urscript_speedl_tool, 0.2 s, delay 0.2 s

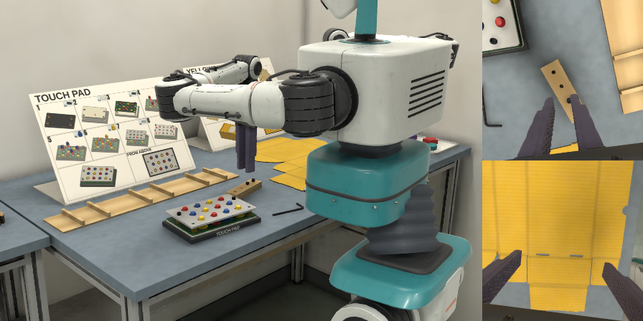R 261 404 1557, 0 100 0, 61 0 -79, 126. L 13 456 1382, 0 100 0, -60 0 80, 25. Base. Camera 1354, 0 30 95, 100 0 0

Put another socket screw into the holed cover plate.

speedl(in_tool([0.000, 0.000, 0.000, 0.00, 0.00, 0.00]), a=5) # right
rq_move(5) # right
speedl(in_tool([-0.013, 0.010, 0.019, 0.00, 0.00, 0.00]), a=5) # left
rq_move(205) # left
set_base([0.000, 0.000, 0.00])
